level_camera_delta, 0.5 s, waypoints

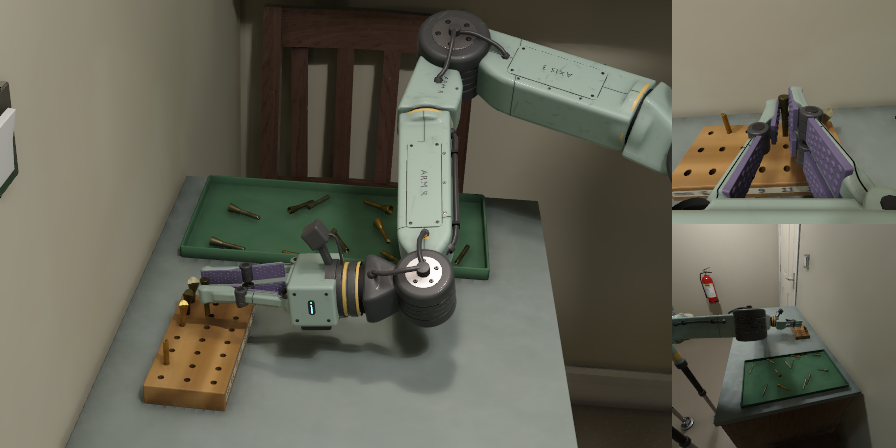R -114 708 1107, -98 12 13, 14 4 99, 8. Base. Camera 790, 2 49 87, 100 -4 0

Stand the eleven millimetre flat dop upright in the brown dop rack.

R499513500501500502492 B500500500
